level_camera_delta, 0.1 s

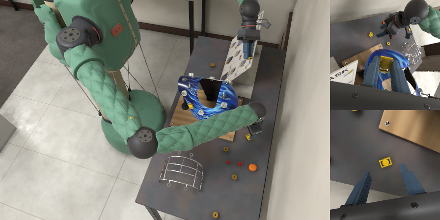R 291 1232 620, 4 100 7, -25 -6 97, 54. L 288 985 878, -5 66 -75, -76 -51 -40, 21. Base. Camera 2044, -8 85 53, 100 10 0

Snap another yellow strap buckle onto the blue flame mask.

R513539508492488503500 L459519517492475533479 B500500500
